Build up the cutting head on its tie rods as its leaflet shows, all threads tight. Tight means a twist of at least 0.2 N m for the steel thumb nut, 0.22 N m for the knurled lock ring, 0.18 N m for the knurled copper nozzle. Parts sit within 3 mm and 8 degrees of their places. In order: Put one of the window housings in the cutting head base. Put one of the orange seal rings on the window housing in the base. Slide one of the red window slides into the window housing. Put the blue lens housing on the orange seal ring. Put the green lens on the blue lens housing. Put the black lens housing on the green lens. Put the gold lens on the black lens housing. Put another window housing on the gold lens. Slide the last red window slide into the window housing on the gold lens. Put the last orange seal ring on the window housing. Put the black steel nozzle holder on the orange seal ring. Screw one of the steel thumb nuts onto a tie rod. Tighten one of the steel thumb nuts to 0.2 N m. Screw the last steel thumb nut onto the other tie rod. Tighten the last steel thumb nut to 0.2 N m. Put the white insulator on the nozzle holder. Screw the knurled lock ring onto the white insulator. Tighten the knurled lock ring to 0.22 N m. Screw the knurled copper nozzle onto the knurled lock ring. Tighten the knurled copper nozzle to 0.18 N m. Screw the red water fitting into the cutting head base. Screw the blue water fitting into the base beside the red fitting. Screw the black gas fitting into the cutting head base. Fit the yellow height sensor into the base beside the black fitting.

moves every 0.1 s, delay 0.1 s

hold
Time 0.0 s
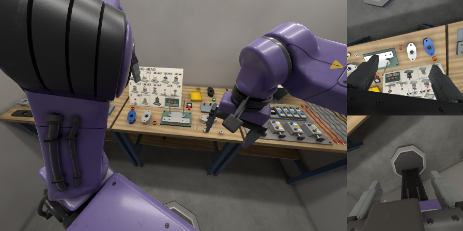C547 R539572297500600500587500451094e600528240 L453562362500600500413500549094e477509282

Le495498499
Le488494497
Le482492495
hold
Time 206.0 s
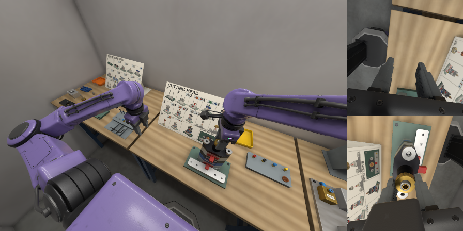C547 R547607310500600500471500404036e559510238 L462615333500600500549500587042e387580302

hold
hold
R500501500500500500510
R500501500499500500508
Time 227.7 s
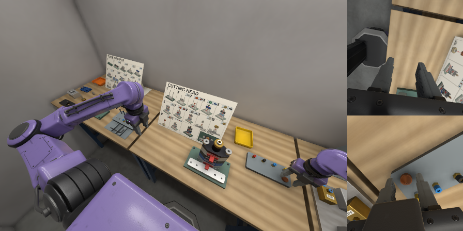C547 R637652287500600500435500576041e629567210 L462615333500600500549500587042e387581302

R503513503
R502515501
R501514500
R500509500
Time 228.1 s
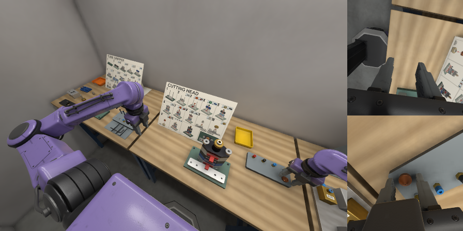C547 R638656288500600500435500576041e629569212 L462615333500600500549500587042e387581302

hold
hold
R500500500500500499472
hold
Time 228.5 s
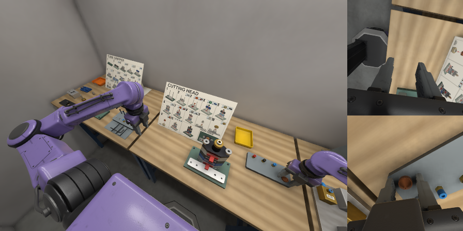C547 R638658288500600500435500576041e629569212 L462615333500600500549500587042e387581302

hold
hold
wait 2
R500496500
R500491500
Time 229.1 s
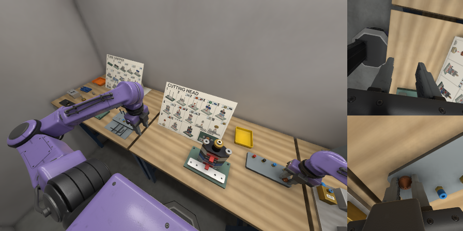C547 R638658288500600500435501576025e629569212 L462615333500600500549500587042e387581302

R500485500
R499479500
R499467500
R500453500
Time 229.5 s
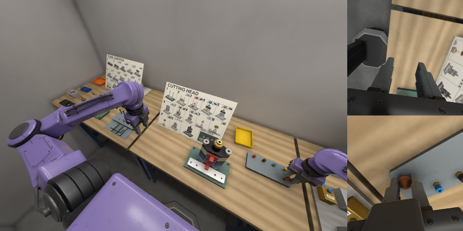C547 R638651288501600500435501576025e628567210 L462615333500600500549500587042e387581302

R500439500e499485487
R500428500
R499422500
R500420500
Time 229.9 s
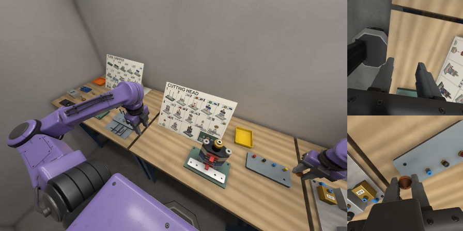C547 R638629288501600500435500576025e628561206 L462615333500600500549500587042e387581302

R499420500
R498419500
R494419501e491473504
R488420502500499501500
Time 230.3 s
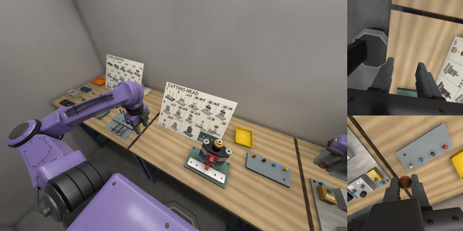C547 R637602288501600500435500576025e626551205 L462615333500600500549500587042e387581302

R478424504500492501500
R468428506500484500500
R456436509499472500500
R445444511499463500500
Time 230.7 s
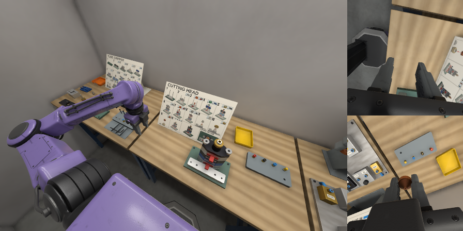C547 R628577290500600501424500565025e621541208 L462614333500600500549500587042e387580302

R437454513499458500500
R432461514500458500500e485480522
R429468515500459500500
R427473516500460501500
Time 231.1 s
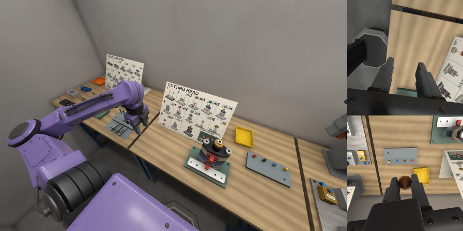C547 R606563295501600500402501522025e616533215 L462614333500600500549500587042e387580302

R425478518500461501500
R424482519500461501500
R423486520500458501500
R423492520500454501500e477497543
